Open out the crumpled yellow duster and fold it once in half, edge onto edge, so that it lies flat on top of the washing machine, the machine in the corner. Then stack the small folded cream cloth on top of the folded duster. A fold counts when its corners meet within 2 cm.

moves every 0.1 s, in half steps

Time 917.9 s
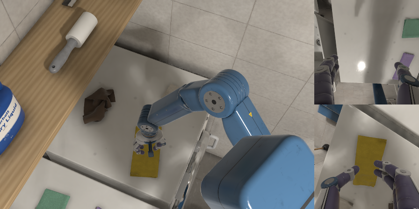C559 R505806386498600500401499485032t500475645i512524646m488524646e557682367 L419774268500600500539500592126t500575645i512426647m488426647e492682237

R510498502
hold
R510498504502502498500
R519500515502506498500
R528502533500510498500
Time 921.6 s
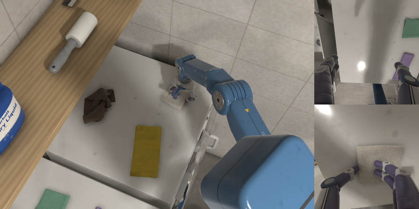C559 R540827455500600501413500549032t500475645i512525646m488524646e573724391 L419775268500600500539500592126t500575645i512426647m488426647e492682237

hold
hold
Rt500504500i500496500m500495500
hold
Rt500504500m500495500
Rt500504500i500496500m500495500
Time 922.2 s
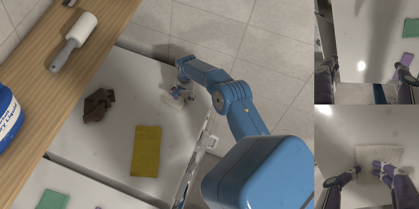C559 R540827455500600501413500549024t500479645i512521646m488519646e572724391 L419775268500600500539500592126t500575645i512426647m488426647e492682237

R512494493t500504500i500496500m500495500
R512496493t500504500m500495500
R512496491t500504500i500496500m500495500
R512496491t500504500i500496500m500495500
Rt500504500m500495500
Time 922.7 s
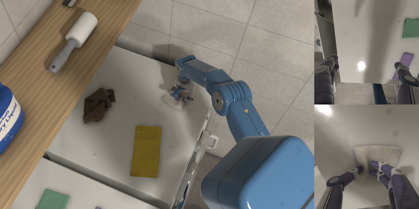C559 R540827455500600501413500549012t500485645i512515646m488512646e572724391 L419774267500600500539500592126t500575645i512426647m488426647e492682237

Rt500504500i500496500m500495500
R512496491t500504500m500496500
Rt500504500i500497501m500496500
Rt500505500i500497501m500496500
Rt500505500i500496501m500495500
Rt500506500i500495500m500495500
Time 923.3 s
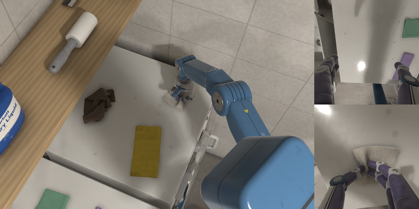C559 R539827455500600501413500549004t500488646i512511647m488509647e572724390 L419774267500600500539500592126t500575645i512426647m488426647e492682237

Rt500501499i500494500m500499500
Ri500494499m500499499
Ri500493499
Ri500493499
R514496493i500499500
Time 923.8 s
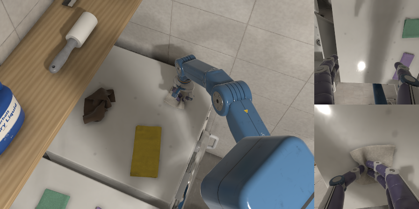C559 R539827455500600501413500549003t500487646i512506647m488508647e572724390 L419775267500600500539500592126t500575645i512426647m488426647e492682237

Rt500506498i500497499m500496499
Rt500510496i500495497m500494498
hold
hold
Rt500508497
R512496491
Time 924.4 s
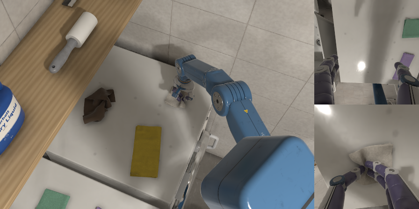C559 R540827455500600501413500549000t500489646i512504646m488508647e572725390 L419774267500600500539500592126t500575645i512426647m488426647e492682237

hold
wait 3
R512498493
hold
R512496493
hold
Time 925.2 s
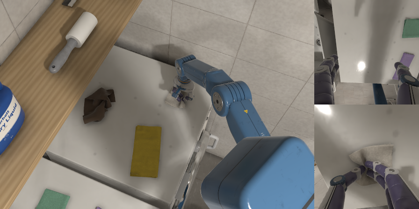C559 R540827455500600501413500549000t500490646i512504646m488506646e572725390 L419774267500600500539500592126t500575645i512426647m488426647e492682237

hold
R510476492500502500500
R508452490500506500500
R503424486500512500500
R497408478500518500500
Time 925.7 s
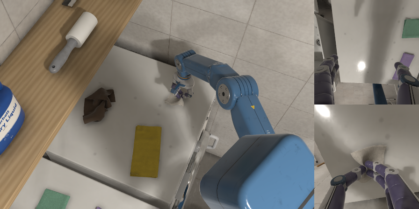C559 R538817454500600500415499553000t500491645i512504646m488505646e575717391 L419775268500600500539500592126t500575645i512426647m488426647e492682237

R486414465500526498500
R476434455500536498500
R470456453500540498500
R466466454500540498500
R464472452500542498500
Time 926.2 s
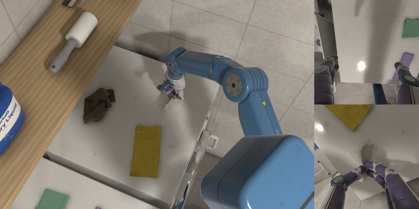C559 R527804443500600501436499577000t500491645i512504646m488505646e578703389 L419775268500600500539500592126t500575645i512426647m488426647e492682237

R466474448498542498500
R465478446498540498500
R461484442500540500500
R457494440500540500500
R455500440500540500500
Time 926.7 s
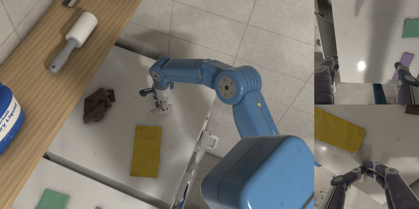C559 R514801429501600500467500594000t500491645i512504646m488505646e571697384 L419774268500600500539500592126t500575645i512426647m488426647e493682237

R455502438500540500500
R457502436500540500500
R467506433500540500500
R481512433500536500500
R493512444500528500500
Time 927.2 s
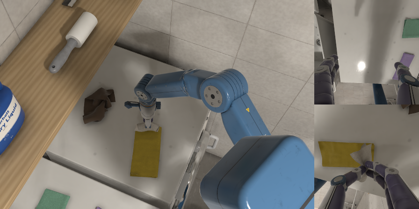C559 R503804412501600501500499600000t500491645i512504646m488505646e560692376 L419775268500600500539500592126t500575645i512426647m488426647e493682237

R502508460500520500500
R509504478500512500500m500497499
hold
hold
hold
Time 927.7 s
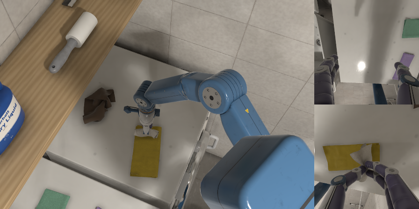C559 R503805408501600500506500600000t500491645i512504646m488505646e559691375 L419774268500600500539500592126t500575645i512426647m488426647e493682237

hold
hold
hold
hold
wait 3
R508510492
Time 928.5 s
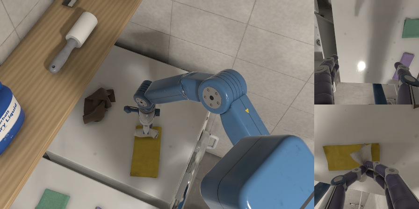C559 R503805408501600500506500600000t500491645i512504646m488505646e559691375 L419775268500600500539500592126t500575645i512426647m488426647e492682237

R509526480
R508536466
R506536460
R504534454
R504534452
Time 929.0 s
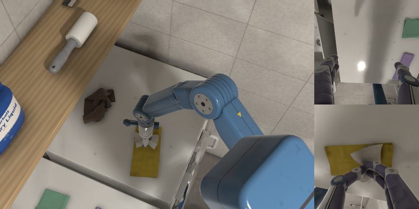C559 R503815398501600500506500600000t500491645i512504646m488505646e553693372 L419775268500600500539500592126t500575645i512426647m488426647e493682237

R504534454
R506536456
R506534462
R505526470
R505514484
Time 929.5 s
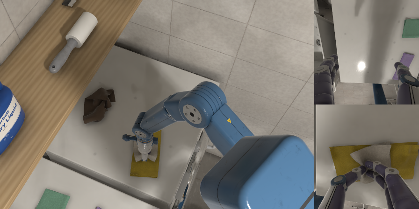C559 R502824388501600500506500600000t500491645i512504646m488505646e546696368 L419775268500600500539500592126t500575645i512426647m488426647e493682237

hold
hold
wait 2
R508496500
Rt500501499i500501500m500502500
Rt500493500i500510501m500510501
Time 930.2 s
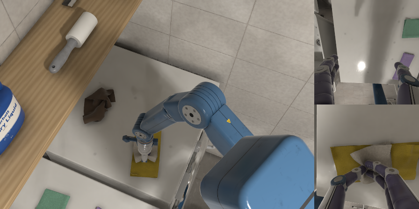C559 R502824388501600500506500600000t500491645i512504646m488505646e546696367 L419775268500600500539500592126t500575645i512426647m488426647e493682237

Rt500487501i500516501m500515501
Rt500487501i500515501m500514501
Rt500492500m500509500
Ri500504500
hold
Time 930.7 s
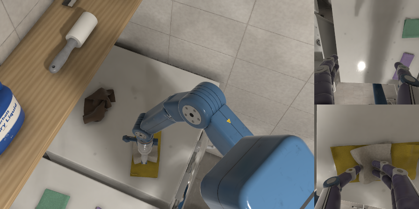C559 R502824388501600500506500600025t500478646i512520647m488520647e546696367 L419775268500600500539500592126t500575645i512426647m488426647e492682237

hold
R508498498
R508496496
R506494494
R506492492
hold
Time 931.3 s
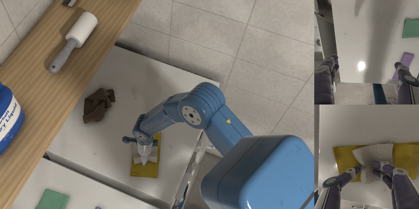C559 R502824386501600500506500600026t500478645i512521647m488521647e545696366 L419775268500600500539500592126t500575645i512426647m488426647e492682237

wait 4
R508496502
hold
hold
hold
R508482500t500488500i500512500m500512500
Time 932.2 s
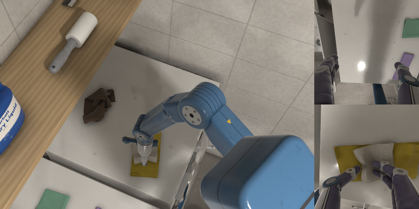C559 R502824386501600500506500600026t500478645i512521647m488521647e546695366 L419775268500600500539500592126t500575645i512426647m488426647e492682237

R508464500
R506442500
R504428500
R500416508
R497416514
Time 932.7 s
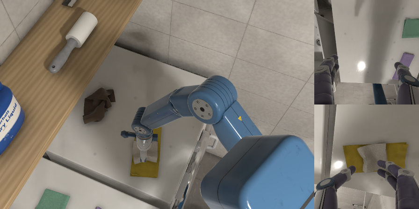C559 R501809386500600500506500600049t500466645i512532647m488533647e552685365 L419775268500600500539500592126t500575645i512426647m488426647e492682237

R493418518
R493426518
R497442514
R500460510
R504478504
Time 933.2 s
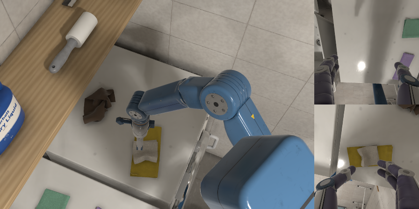C559 R498793390500600500506500600049t500466645i512533647m488533647e558678364 L419775268500600500539500592126t500575645i512426647m488426647e492682237

R506492502
hold
hold
hold
hold
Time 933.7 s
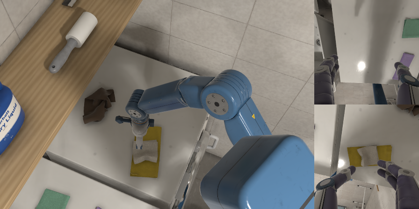C559 R498791390501600500506500600049t500466645i512533647m488533647e558678364 L419775268500600500539500592126t500575645i512426647m488426647e492682237

hold
hold
hold
hold
hold
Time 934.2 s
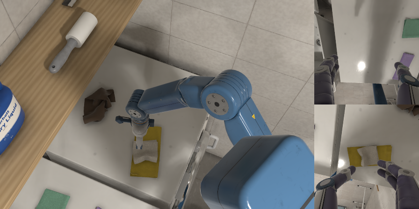C559 R498791390501600500506500600049t500466645i512533647m488533647e558678364 L419774268500600500539500592126t500575645i512426647m488426647e492682237

done
